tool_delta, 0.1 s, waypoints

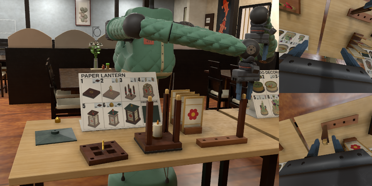R 465 262 1187, 0 100 0, -96 0 -28, 42. L 586 107 1408, 0 100 0, -95 0 -30, 110. Base. Camera 473, 1 21 98, 100 -3 0

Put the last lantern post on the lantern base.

R500500536500500500500 L500500500500500500500 B500500500
